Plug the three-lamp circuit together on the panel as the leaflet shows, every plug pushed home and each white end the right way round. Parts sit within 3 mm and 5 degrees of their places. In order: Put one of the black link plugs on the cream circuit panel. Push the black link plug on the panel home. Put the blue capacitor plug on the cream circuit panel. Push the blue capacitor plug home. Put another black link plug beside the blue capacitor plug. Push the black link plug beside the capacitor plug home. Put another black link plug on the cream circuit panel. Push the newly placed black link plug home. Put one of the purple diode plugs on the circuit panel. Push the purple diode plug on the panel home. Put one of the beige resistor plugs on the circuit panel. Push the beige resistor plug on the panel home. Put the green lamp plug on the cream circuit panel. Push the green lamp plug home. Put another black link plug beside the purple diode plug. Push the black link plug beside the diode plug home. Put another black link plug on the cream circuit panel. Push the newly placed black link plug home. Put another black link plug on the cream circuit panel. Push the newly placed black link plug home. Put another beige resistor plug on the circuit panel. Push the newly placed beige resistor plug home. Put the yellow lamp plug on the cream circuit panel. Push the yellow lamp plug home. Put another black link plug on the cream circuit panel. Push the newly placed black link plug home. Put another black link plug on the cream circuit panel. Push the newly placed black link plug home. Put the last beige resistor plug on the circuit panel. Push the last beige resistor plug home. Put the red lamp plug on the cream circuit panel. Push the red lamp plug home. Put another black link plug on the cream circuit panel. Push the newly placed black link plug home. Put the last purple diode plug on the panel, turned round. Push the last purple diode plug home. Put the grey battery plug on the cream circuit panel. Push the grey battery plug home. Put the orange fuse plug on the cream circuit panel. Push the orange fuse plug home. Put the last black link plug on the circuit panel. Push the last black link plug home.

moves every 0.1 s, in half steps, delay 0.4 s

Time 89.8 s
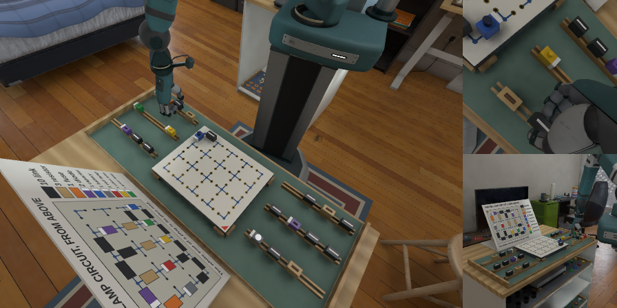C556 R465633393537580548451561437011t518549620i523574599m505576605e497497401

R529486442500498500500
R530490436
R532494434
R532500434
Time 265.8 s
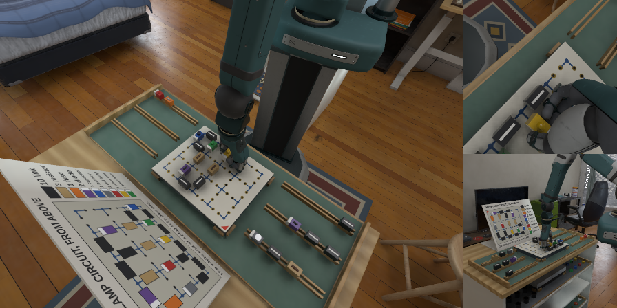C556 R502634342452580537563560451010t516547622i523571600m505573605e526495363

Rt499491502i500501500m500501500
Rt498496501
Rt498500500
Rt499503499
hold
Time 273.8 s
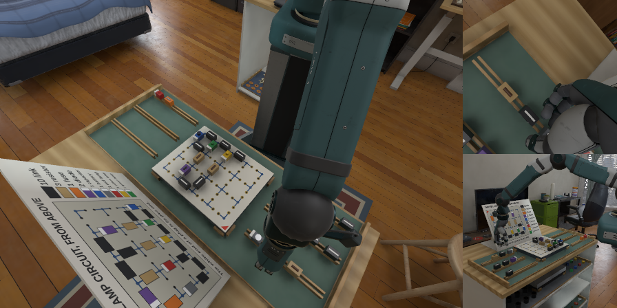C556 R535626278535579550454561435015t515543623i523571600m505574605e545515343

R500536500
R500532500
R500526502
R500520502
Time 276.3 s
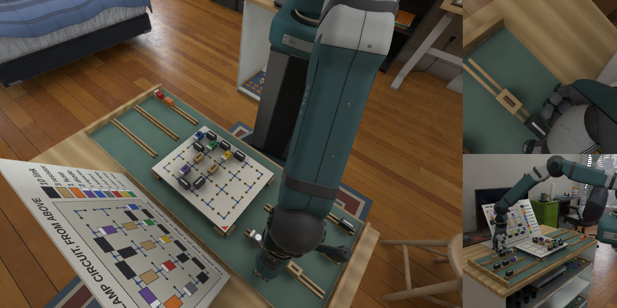C556 R536637276537580548451561437022t515535624i523571600m505574605e544525340

hold
R502508502
hold
hold
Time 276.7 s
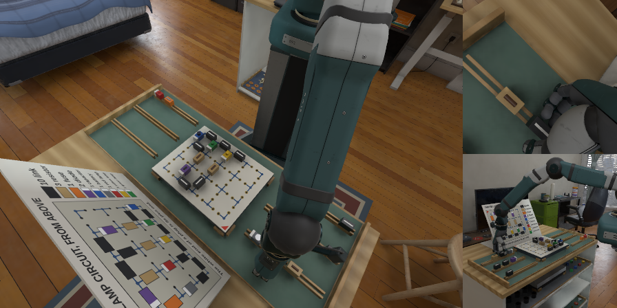C556 R536640277537580548451560437022t515535624i523571600m505574605e544526339

hold
Rt501509497
Rt501510497
Rt501509497
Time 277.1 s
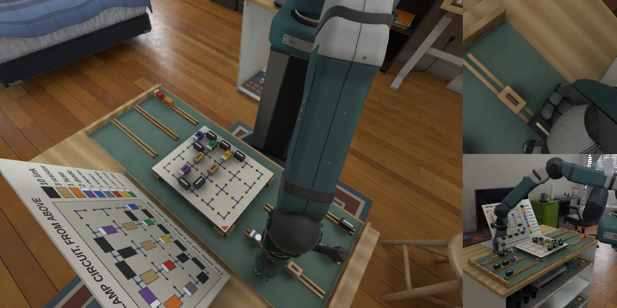C556 R537640277537580548451560437022t515535624i523571600m505574605e544526339

Rt502509497
Rt502509497
Rt502509496
Rm500499500
Ri500499500
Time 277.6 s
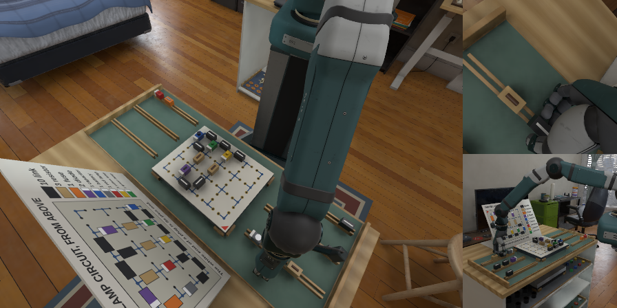C556 R537640277537580548451560437013t516545621i523571600m505574605e544526339

Rt502507497
hold
hold
hold
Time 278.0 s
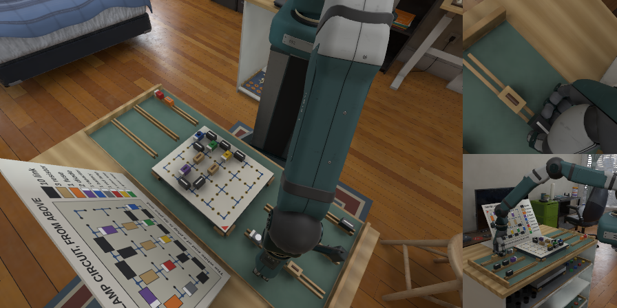C556 R537640277537580548451560437011t517547621i523572600m505574605e544526339

R500506500
R500504500
R500502500
R500498500
R500492500
R498486500
R498484500
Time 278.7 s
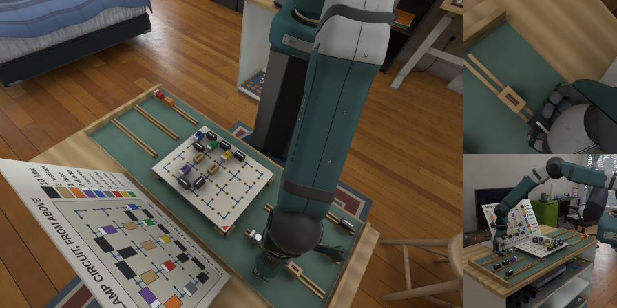C556 R537639277537580548451560437011t517547621i523572600m505574605e545525340

R496482502
R493480505
R485478512
R476478519
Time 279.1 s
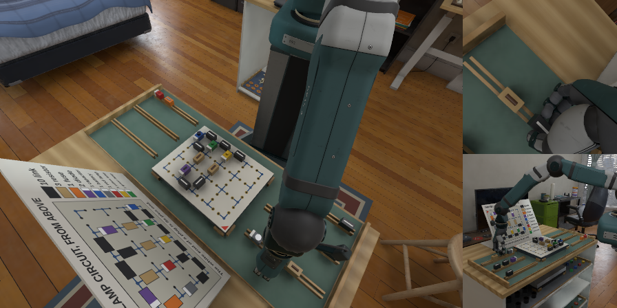C556 R536635277537580548451560437011t517547621i523572600m505574605e545522340

R463480525
R451484530
R444490539
R443496543502502500500
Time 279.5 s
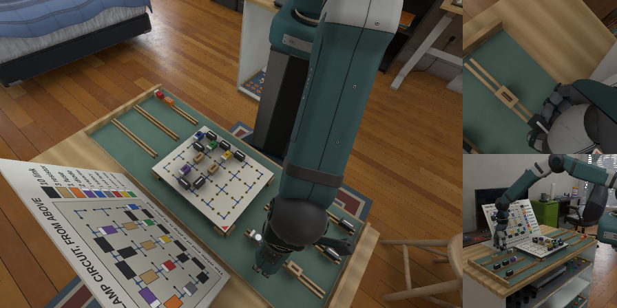C556 R534629279537580547451560437011t517547621i523572600m505574605e543516343

R443500541
R443504541
R441504542
R441506544
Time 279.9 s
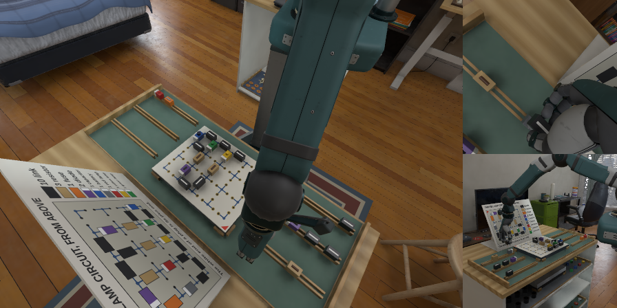C556 R522624287538580547450560438011t517547621i523572600m505574605e537510348

R441508542
R441510542
R440508540
R444506537
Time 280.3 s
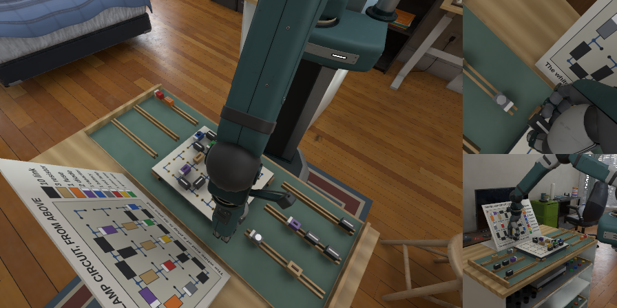C556 R510624295538580547450561438011t517547621i523572600m505574605e530507352

R454510532
R463514527
R476520517
R485526510
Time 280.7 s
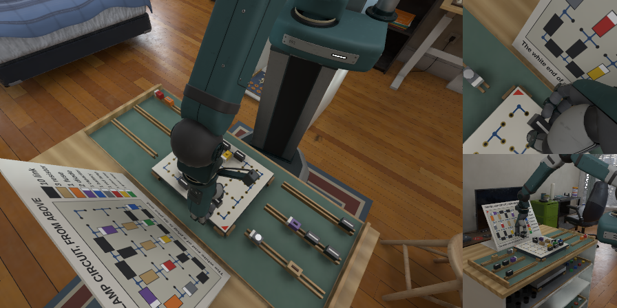C556 R496624306538579547450561438011t517547621i523572600m505574605e523506357

R493532505
R498536502
R500532500
R500528500
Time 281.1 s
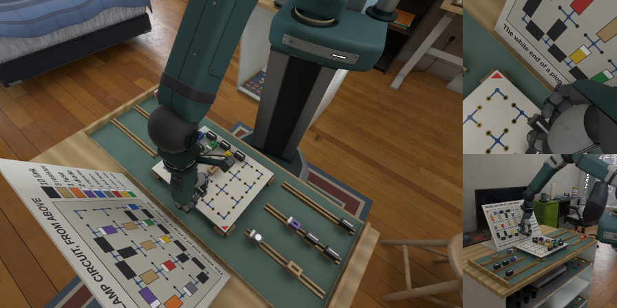C556 R490626310538579547450561438011t517547621i523572600m505574605e519508358

R500520500
R500512500
hold
hold
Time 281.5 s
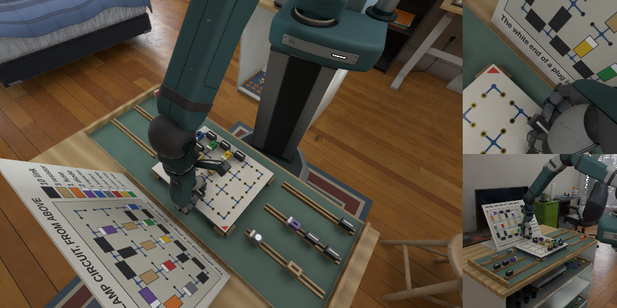C556 R489631310538579548450561438011t517547621i523572600m505574605e518512357

hold
R500510502500498500500
R500510502500494500500
R500510502500494500500
R502510500500496500500
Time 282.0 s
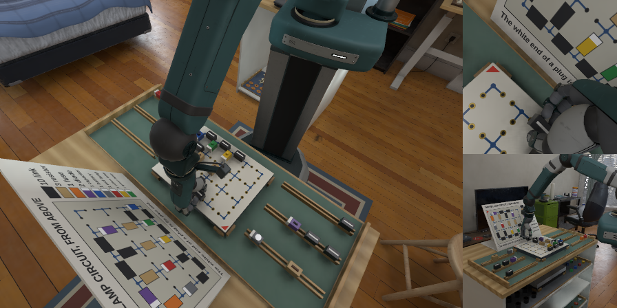C556 R489632310538579547450561438011t517547621i523572600m505574605e518512357

R502512500
R500514500
R500514500
R500514500
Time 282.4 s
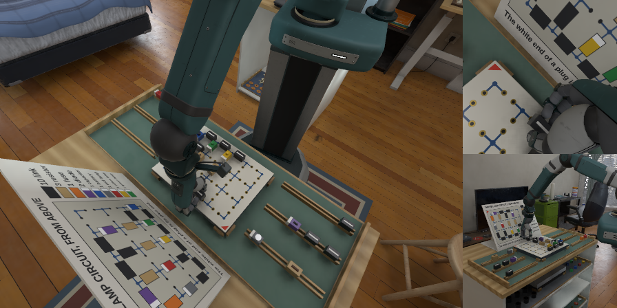C556 R490633310536579549453561436011t517547621i523572600m505574605e518512357

R500514502
R500514502
hold
hold
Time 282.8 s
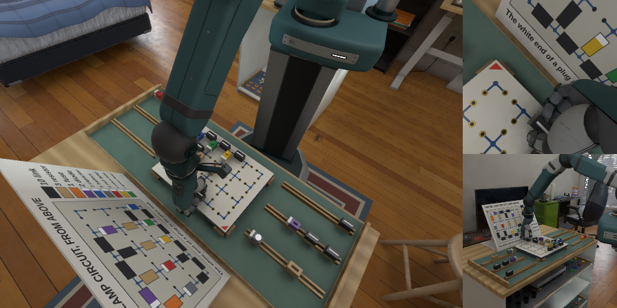C556 R490634310536579549453561436011t518547621i523572600m505574604e518513356

hold
Rt498490503i500499500m500499500
Ri500499500m500499500
Rt499490503i500501500m500501500
Rt498490503i500501500m500501500
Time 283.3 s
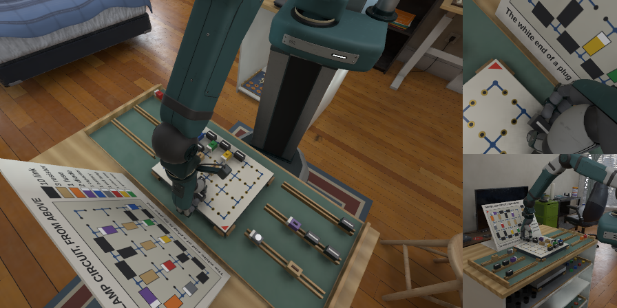C556 R489634310536580549453561436011t518547621i523572599m505574604e518513356

R500508500t499493502
Rt499498501
Rt500502499
Rt500504499
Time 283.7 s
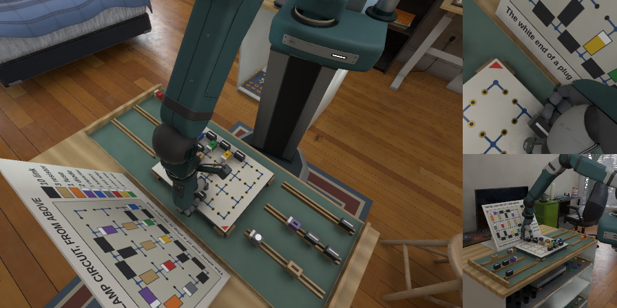C556 R490635310536579549453561436022t516536624i523572599m505574604e518514356

hold
Rt500503500
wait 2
R500506500t500499500
R500502500t500499500
R500496500
R500492500
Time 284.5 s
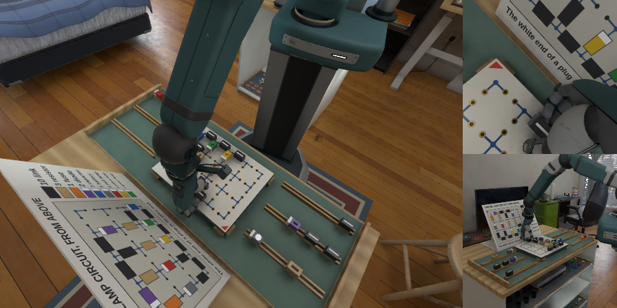C556 R490635310536579549453561436021t515537625i523572599m505574604e518514356

R498492496
R493492491
R488498485
R485506480
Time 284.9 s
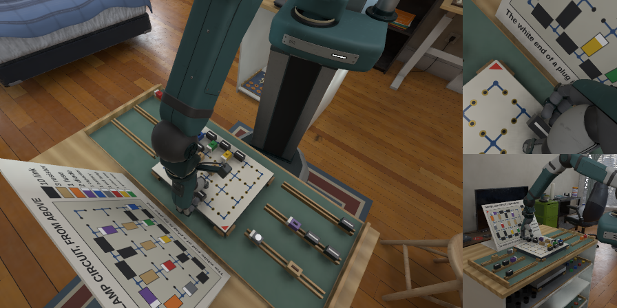C556 R490632310536579549453561436022t515536625i523572599m505574604e518512357

R486508482
R488508485
R493508493
R498510498
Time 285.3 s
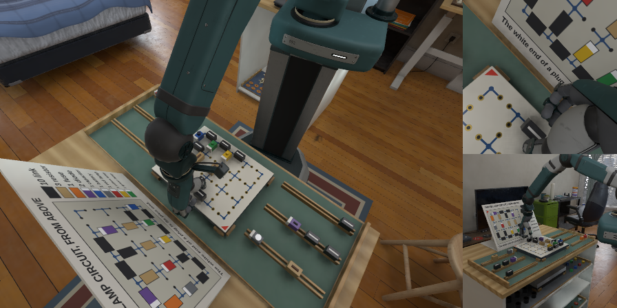C556 R487630307536579549453561436022t515536625i523572599m505574604e518513356

R500514500
R500516500
R500516498
R498516498
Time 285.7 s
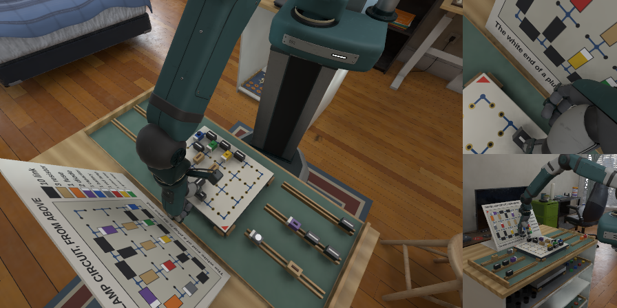C556 R486631305536579549453561436022t515536625i523572599m505574604e517516356

R498516498
R498518498t500502499
R500520498t500504499
R500520500
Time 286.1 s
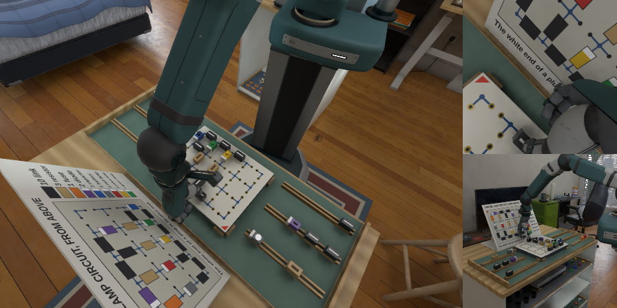C556 R485632305536579549453561436023t515535625i523572599m505574604e517517355

R500520500t501506498
R500520500t502507498
Rt502509498
R502518502t503511497
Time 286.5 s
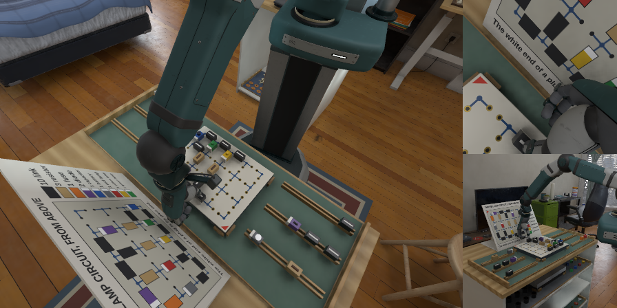C556 R485634305536579549453561436023t514535625i523572599m505574604e517519355

Rt503513497
Rt503512497
Rt503512497
Rt503510497
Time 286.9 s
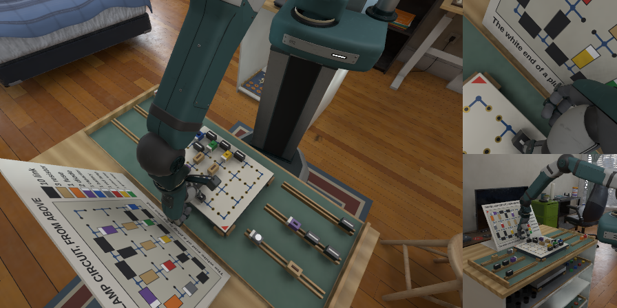C556 R485635305536579549453561436022t515536624i523572599m505574604e516519354

Rt502504499
Rt501502499
R500512500t501500500
R500506500t501500500
R500498502
R502488502
R502482500t498500500
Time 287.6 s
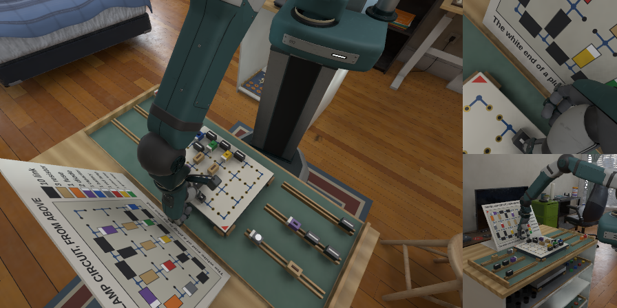C556 R485635305536579549453561436022t515536625i523572599m505574604e516519354

R502480498t497500499
R502480498
R506486499
R510492499
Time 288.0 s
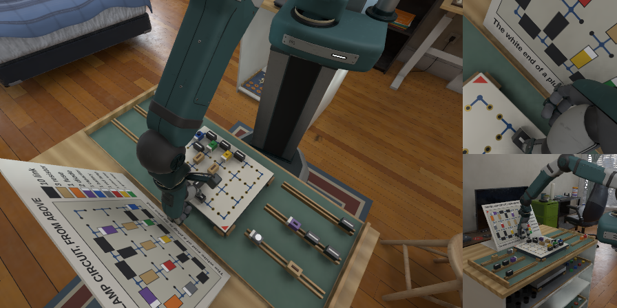C556 R485632305536579549453561436022t516536625i523572599m505574604e517516355

R516498498
R522504497
R532506496
R540506495
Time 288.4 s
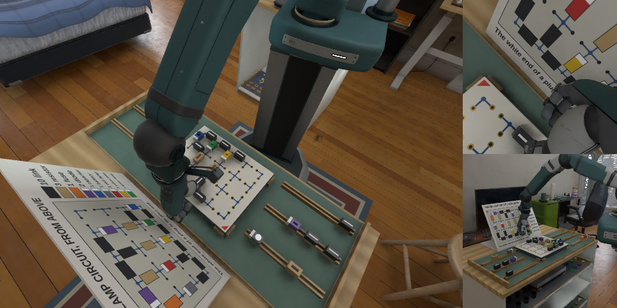C556 R486626304536580549453561436022t513536624i523572599m505574604e519513356

R548508496
R556508495
R562510494
R568512494
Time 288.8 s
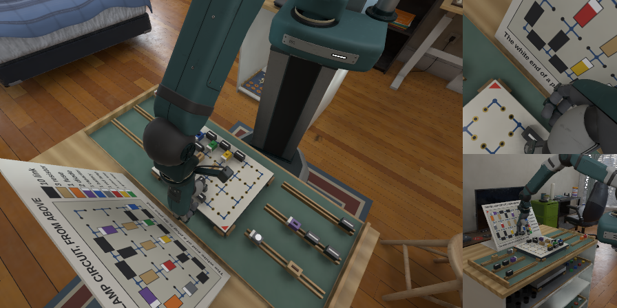C556 R492625304536579549453561436022t513536624i523572599m505574604e522510355

R572508493
R574506495
R574508495
R574508495500498500500
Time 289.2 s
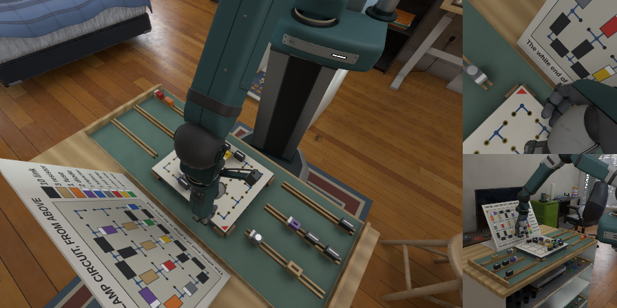C556 R505626303536579549453561436022t513536624i523572599m505574604e529506354

R572508493
R569506491
R569506491
R571506491
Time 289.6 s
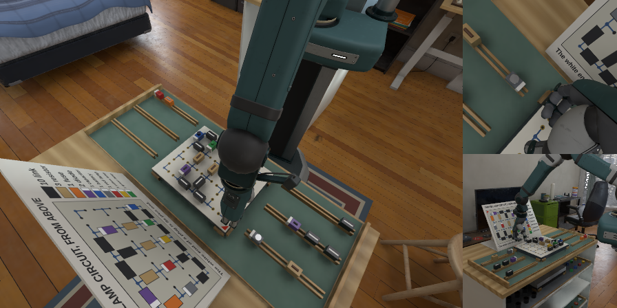C556 R523626301536580549453561436022t513536624i523572599m505574604e537502352

R575508491
R575508491
R573508491
R574508493
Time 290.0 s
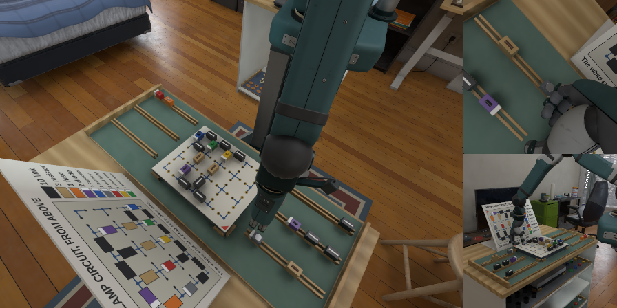C556 R537625299535580549453561436022t513536624i523572599m505574604e546500351

R574506493
R572506493
R570506493
R568508496
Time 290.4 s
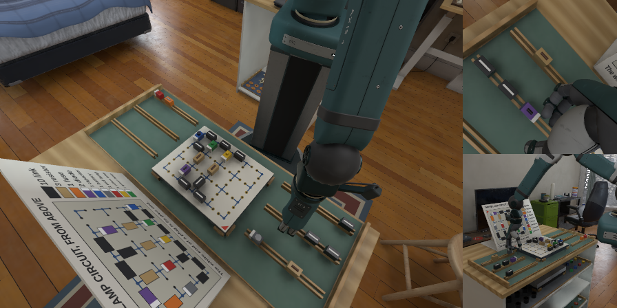C556 R556626297535580549453561436022t513536624i523572599m505574604e555500349

R562508494
R554510493
R546510494
R538510497
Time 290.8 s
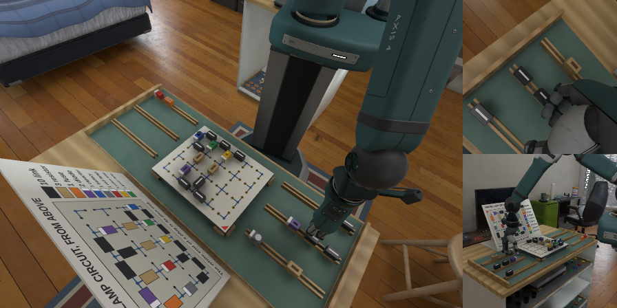C556 R570625296535580549453561436022t513536624i523572599m505574604e564500349

R528512498
R520518498
R514526498
R508532501
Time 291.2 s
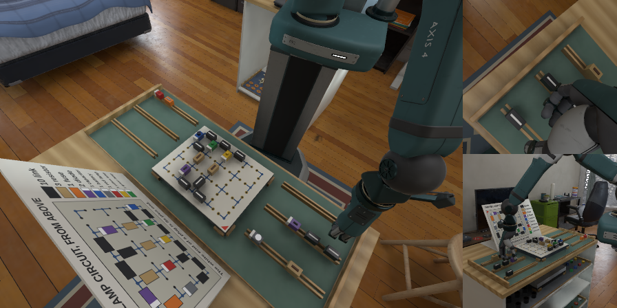C556 R582626295535580549453561436022t513536624i523572599m505574604e569501348

R504534501
R500534502
R498530500
R498526498
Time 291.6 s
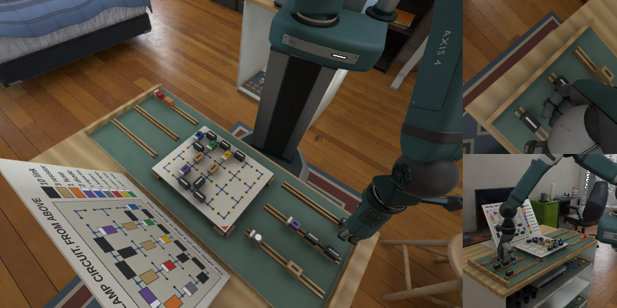C556 R585629294535580549453561436022t513536624i523572599m505574604e571503347

R500520500
R500514500
hold
hold
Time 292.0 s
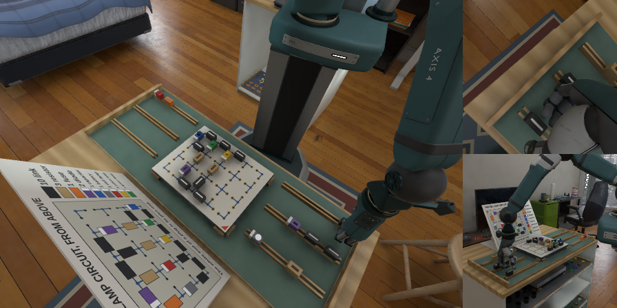C556 R585634294535580549453561436022t513536624i523572599m505574604e572507345

hold
R500510500
R500516500
R500520500
R500522500
R500522500
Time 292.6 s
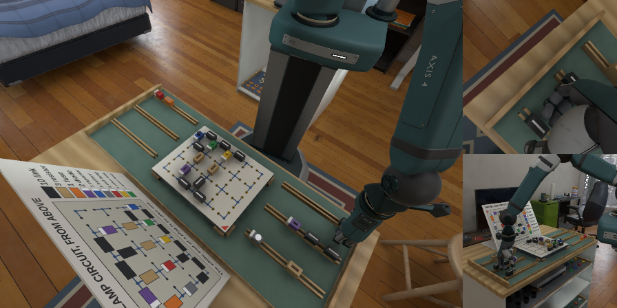C556 R586635294535580549453561436022t513536624i523572599m505574604e572508344

R500518500
R500514500
R500512500
R500510502
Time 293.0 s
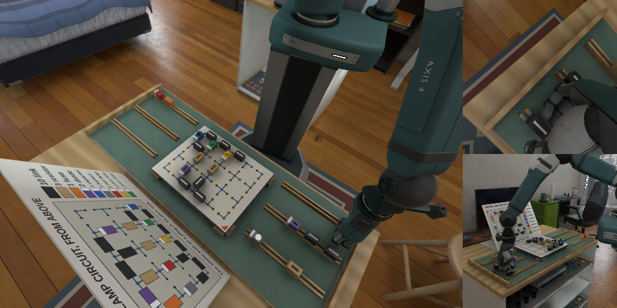C556 R586638294535580549453561436022t513536624i523572599m505574604e572510343

hold
R500508502
hold
hold
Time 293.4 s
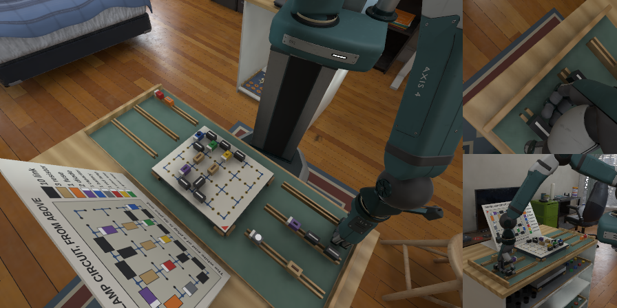C556 R586639294535580549453561436022t513536624i523572599m505574604e572511343

Rt501507499
R500508500t503509497
Rt503509497
Rt503509497
Rt503509496
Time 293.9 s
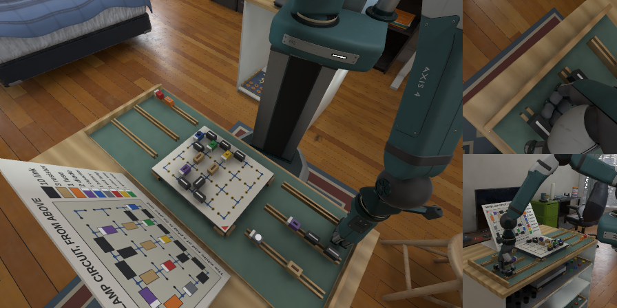C556 R586639295535580549453561436021t513537624i523572599m505574604e572510343

Rt503509496
hold
Ri500499500m500499500
Rt503507497
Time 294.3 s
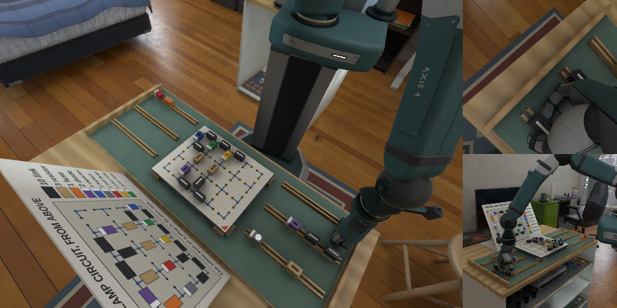C556 R586639295535580549453561436012t516547621i523572599m505575604e572510343

hold
hold
hold
R500508500
R500504500
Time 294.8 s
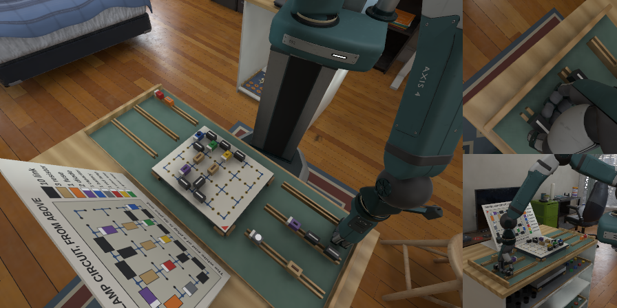C556 R586639295535580549453560436011t517548620i523573599m505575604e572510343

R500502500
R500498500
R500492500
R500486500
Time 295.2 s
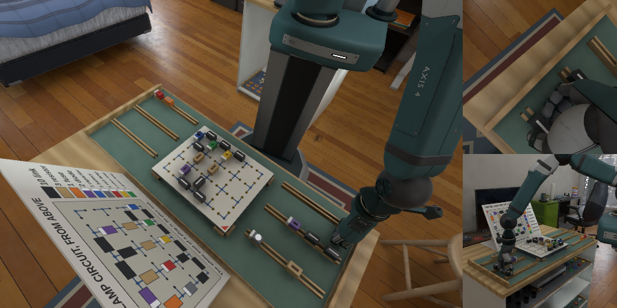C556 R586639295535580549453561436011t518548620i523573599m505575604e572510343

R500482502
R499480504
R495478505
R485480508
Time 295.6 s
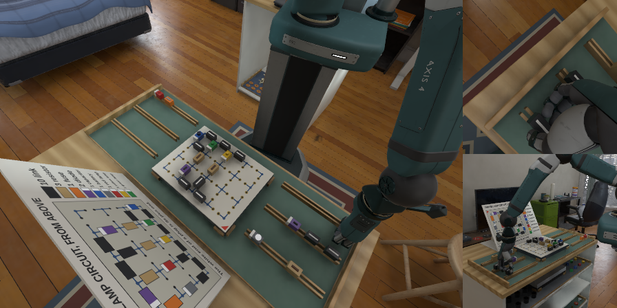C556 R586635295535580549453560436011t518548620i523573599m505575604e572508344

R478480515
R469484522
R459488529
R452490534
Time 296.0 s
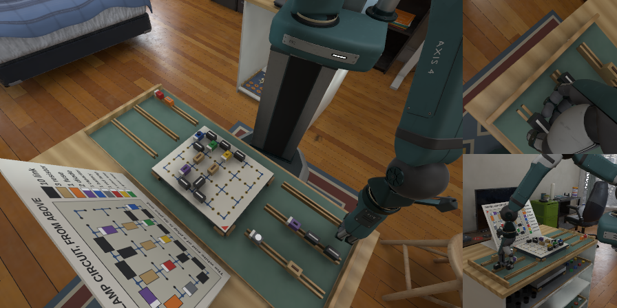C556 R584630296535580549453560436011t518548620i523573599m505575604e571503347

R444494539
R441498542
R439502544
R439506544
